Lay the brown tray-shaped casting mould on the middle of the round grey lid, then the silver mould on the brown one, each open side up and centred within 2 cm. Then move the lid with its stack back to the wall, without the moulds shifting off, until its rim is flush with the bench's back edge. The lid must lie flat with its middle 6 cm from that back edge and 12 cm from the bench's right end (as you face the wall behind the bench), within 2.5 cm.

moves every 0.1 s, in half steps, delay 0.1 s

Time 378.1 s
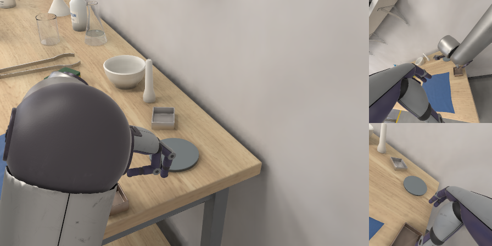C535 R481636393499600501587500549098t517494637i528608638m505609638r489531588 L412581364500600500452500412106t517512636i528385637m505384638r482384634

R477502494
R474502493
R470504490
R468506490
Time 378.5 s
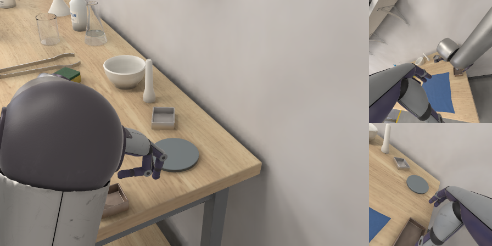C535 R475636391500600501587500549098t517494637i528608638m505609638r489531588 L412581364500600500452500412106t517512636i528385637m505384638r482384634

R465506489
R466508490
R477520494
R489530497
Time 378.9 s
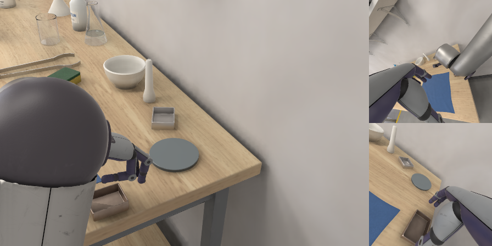C535 R469638390500600501587500549098t517494637i528608638m506609638r489531588 L412581364500600500452500412106t517512636i528385637m506384638r482384634

R497530499500502500500
R499528498
R500526500
R500522500
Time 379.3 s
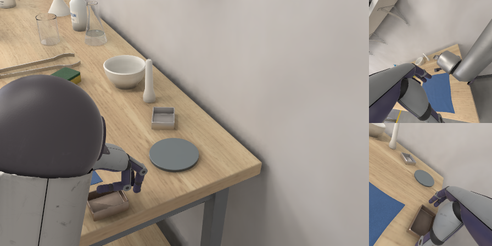C535 R468645389500600501588500548098t517494637i528608638m505609638r489531588 L412581364500600500452500412106t517512636i528385637m505384638r482384634

R499516503
R499510503
hold
hold
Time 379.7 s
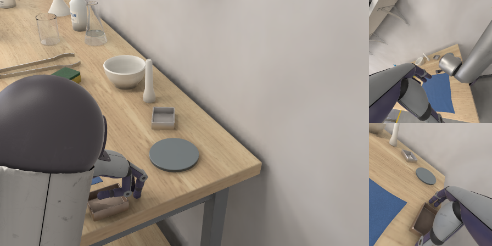C535 R468648390500600501588500548098t517494637i528608638m506609638r489531588 L412581364500600500452500412106t517512636i528385637m505384638r482384634

hold
Rt500501500m500499500
R498500501t500505501i500498500m500497500r500499498
R497500499t500504500i500496500m500495500r500499500
R496498497i500496500m500495500
Rt500502499i500496500m500495500r500500501
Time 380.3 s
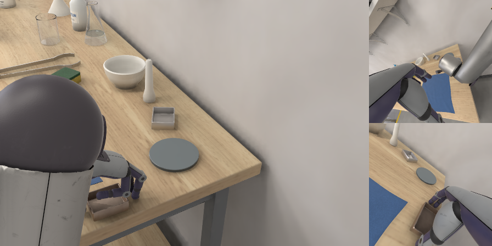C535 R467647389500600501588500548089t517499637i527604638m506604638r489530588 L412581364500600500452500412106t517512636i528385637m505384638r482384634

R499500498t500502500i500496500
Rt500506500i499494500m500495500
Rt500510500i499490500m500491500
Rt500510500i499490500m500494500
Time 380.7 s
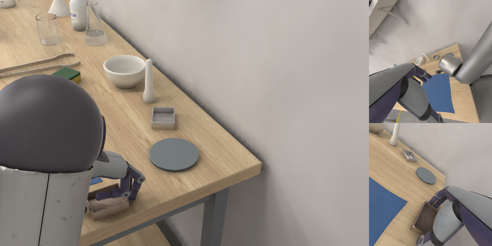C535 R467648389500600501588500548077t517504637i527598638m506598638r489530588 L412581364500600500452500412106t517512636i528385637m505384638r482384634

Rt500503500i500497500m500495500
Rm500499500
Rt500507500i500498500m500496499r500500497
Rt500514500i500494500m500493499r500498495
Rt500516500i499493500m500492499
Rt501516499i499492500m500491499r500499495
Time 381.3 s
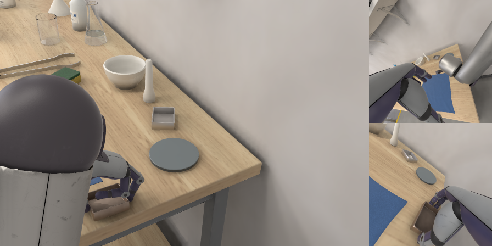C535 R467648389500600501588500548071t517508637i526595638m505595638r489529584 L412581364500600500452500412106t517512636i528385637m505384638r482384634

Rr500499495
Rr500499495
Rr500499495
Rr500499495
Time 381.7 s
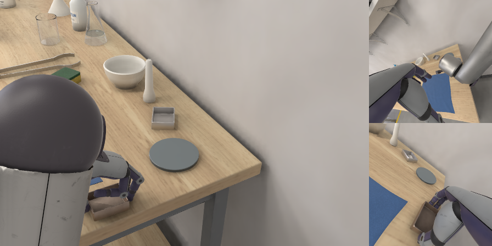C535 R467648389500600501588500548070t517508637i526594638m506594638r489528578 L412581364500600500452500412106t517512636i528385637m505384638r482384634

Rr500499495
Rr500500495
hold
R500496500
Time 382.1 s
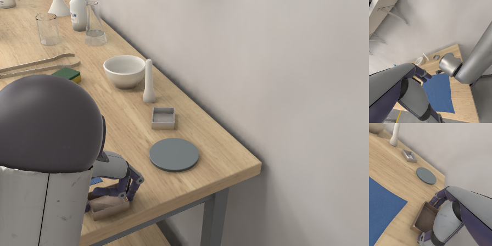C535 R467648389500600501588500548070t517508637i526594638m506594638r489527572 L412581364500600500452500412106t517512636i528385637m505384638r482384634

R500492500r500500498
R501484502
R502476504
R507470510
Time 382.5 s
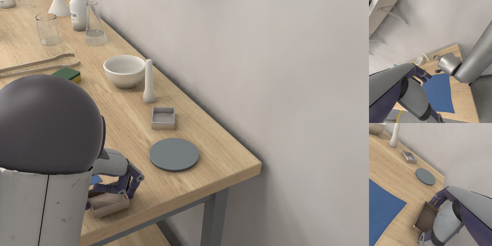C535 R468644390500600501588500548070t517508637i526594638m506594638r489527571 L412581364500600500452500412106t517512636i528385637m505384638r482384634

R514466518
R523468527
R529472535
R533478539
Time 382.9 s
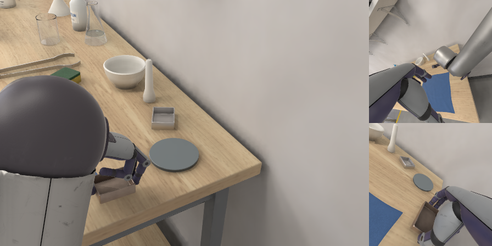C535 R472638395500600500588500548070t517508637i526594638m505594638r489527571 L412581364500600500452500412106t517512636i528385637m506384638r482384634

R534480541500498500500
R535484547
R537490551502498499500
R540492552
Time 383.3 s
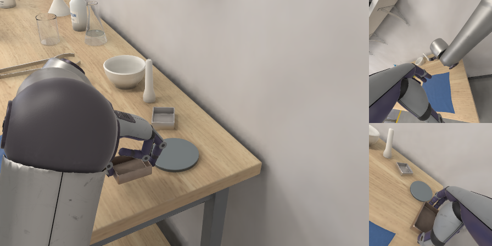C535 R481635407499600500587500549070t517508637i526594638m506594638r489527571 L412581364500600500452500412106t517512636i528385637m505384638r482384634

R545492553502498499500
R543496552
R539502550
R541502549502498499500
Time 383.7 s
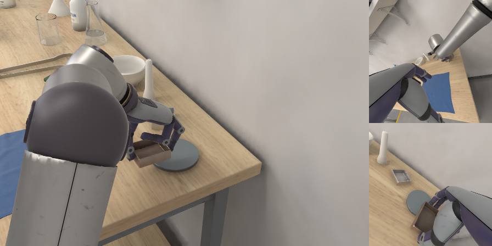C535 R489635417499600500587500550070t517508637i526594638m506594638r489527571 L411581364500600500452500412106t517512636i528385637m505384638r482384634

R544500547
R540506543500498500500
R533514537
R525518532
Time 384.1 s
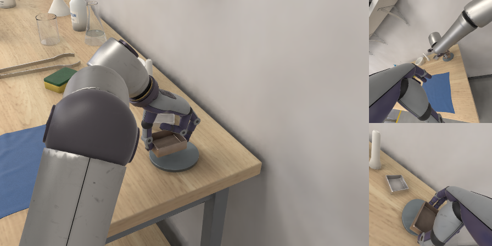C535 R498637426499600500586501551070t517508637i526594638m505594638r489527571 L412581364500600500452500412106t517512636i528385637m506384638r482384634

R519518528
R514520518
R506520508502500499500
R502514504
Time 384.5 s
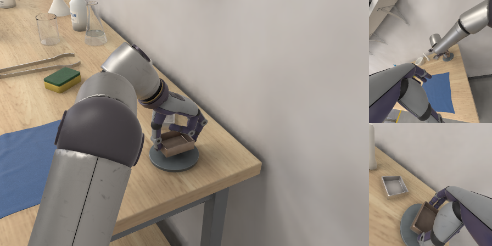C535 R501641430499600500586500551070t517508637i526594638m506594638r489527571 L412581364500600500452500412106t517512636i528385637m505384638r482384634

R501508502
R500502500t499516500
hold
hold
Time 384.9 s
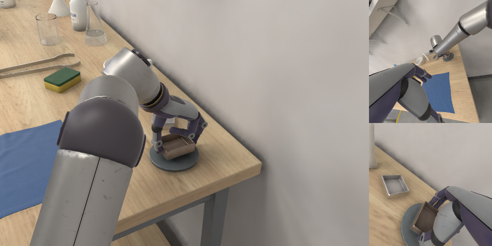C535 R501642431500600500586500551070t516508637i526594638m505594638r489527571 L412581364500600500452500412106t517512636i528385637m506384638r482384634

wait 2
R500500500
R500502500
R499504498t501516499
R499506498
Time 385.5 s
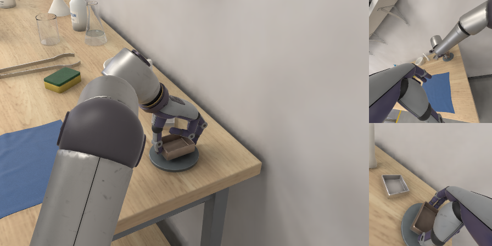C535 R501643430500600501586500551070t516508637i526594638m506594638r489527571 L412581364500600500452500412106t517512636i528385637m506384638r482384634

R499508498
R499510498
R498508501
R498506501
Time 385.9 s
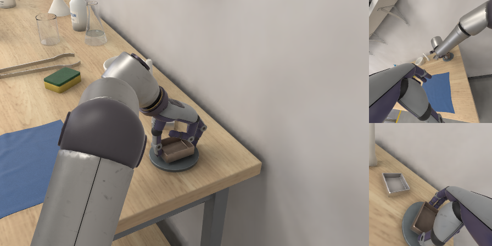C535 R500645430500600500586500551070t516508637i526594638m505594638r489527571 L412581364500600500452500412106t517512636i528385637m506384638r482384634

R500504500
R500498500
hold
hold
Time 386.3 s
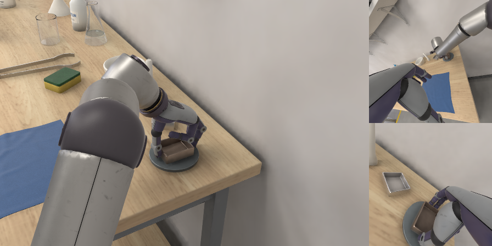C535 R500645430500600500586500551070t516508637i526594638m505594638r489527571 L412581364500600500452500412106t517512636i528385637m505384638r482384634

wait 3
R500500500t502514499m500492499
Rt501506500i500497500m500496500
Rt500499500i500501500m500501500
hold
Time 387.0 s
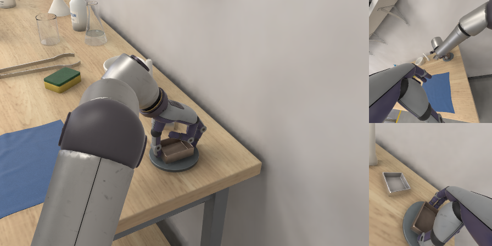C535 R500645430500600501586500551074t516506637i527596638m505596638r489527571 L412581364500600500452500412106t517512636i528385637m506384638r482384634

Rt499499500i500502500m500502500
Rt500498500i500502500m500502500
Rt500496500i500504500m500504500
Rt500492500i501507500m500508500r500501508
Rt500494500i501507500r500501510
Rr500502514
Rr500502510
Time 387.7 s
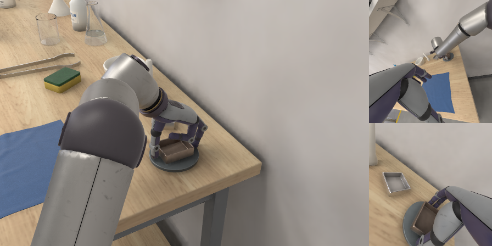C535 R500645430500600501586500551089t516498637i527604638m505604638r489528580 L412581364500600500452500412106t517512636i528385637m506384638r482384634

Rr500502507
hold
Rr500501502
hold
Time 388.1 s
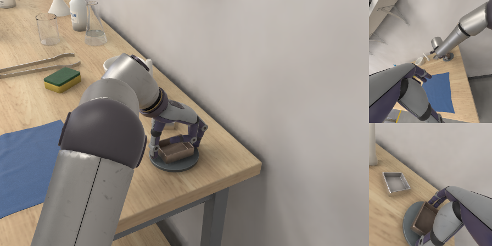C535 R500645430500600501586500551090t516498637i527604638m505605638r489531588 L412581364500600500452500412106t517512636i528385637m505384638r482384634

Rm500501500
hold
R499496498t500499500i500502500m500502500
R501492497
R502488499t500498500i500502500m500502500
R500484500t500498500i500502500m500502500
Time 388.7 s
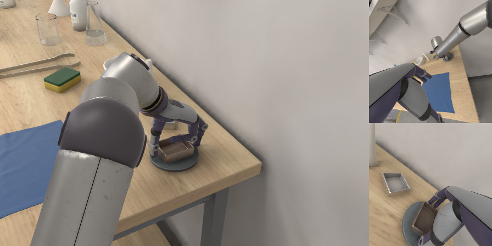C535 R500644430500600501586500551093t516497637i528606638m506606638r489531588 L412581364500600500452500412106t517512636i528385637m506384638r482384634

R500480500t500498500m500502500
R501478502t500497500i500503500m500503500
R499476503
R497472504502494499500
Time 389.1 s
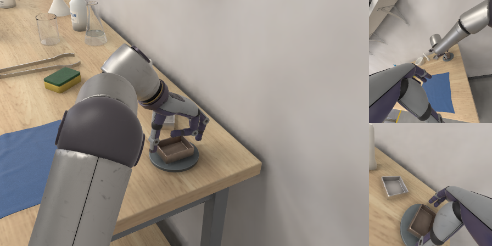C535 R500639430499600501586500551100t516493637i528610638m505609638r489531588 L412581364500600500452500412106t517512636i528385637m505384638r482384634

R497470508501486497500
R497468515501478497500
R495470521504474498500
R494476528505472497500
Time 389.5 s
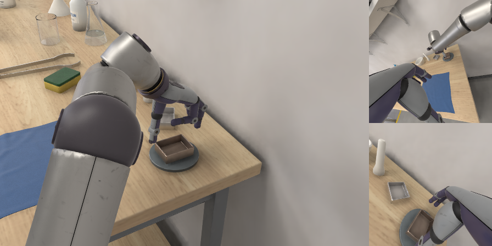C535 R500632433501600502577498564101t516493637i528610638m506610638r489531588 L412581364500600500452500412106t517512636i528385637m505384638r482384634

R493486535503472496500
R491494539503470496500
R489498539505468497500
R489500539505470497500
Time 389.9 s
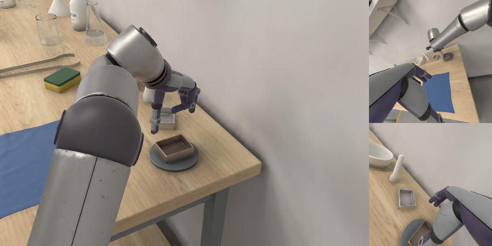C535 R498630442503600505561494579101t516493637i528610638m506610638r489531588 L412581364500600500452500412106t517512636i528385637m505384638r482384634

R486502539503470496500
R488502538503470496500
R491502539505470497500
R492504538505470497500
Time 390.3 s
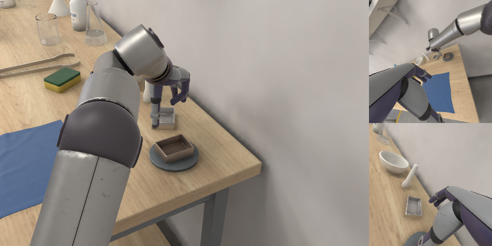C535 R495631450504600508541491591101t516493637i528610638m506610638r489531588 L412581364500600500452500412106t517512636i528385637m506384638r482384634

R491506536505472497500
R492508533504474498500
R491512531504476498500
R492512529504476498500
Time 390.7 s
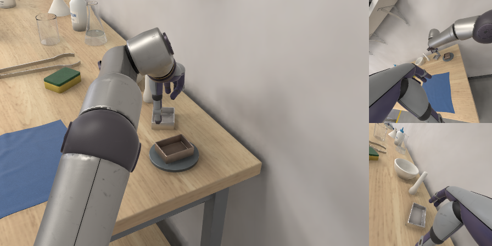C535 R493632458504599512521488597101t516493637i528610638m506610638r489531588 L412581364500600500452500412106t517512636i528385637m505384638r482384634

R496512527503478496500
R499514521501482497500
R498516514502484499500
R498514510502488499500
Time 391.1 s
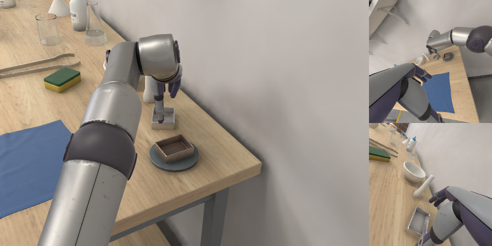C535 R492636463503599514505486599101t516493637i528610638m506610638r489531588 L412581364500600500452500412106t517512636i528385637m506384638r482384634

R499510507502492499500
R498508505
R499504503
hold
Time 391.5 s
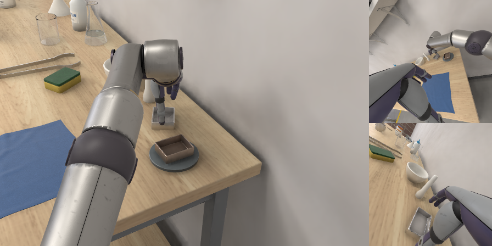C535 R492637464503599514503485599101t516493637i528610638m506610638r489531588 L412581364500600500452500412106t517512636i528385637m505384638r482384634

hold
R500500500
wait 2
R501502502
R501506502
R501510502498500501500
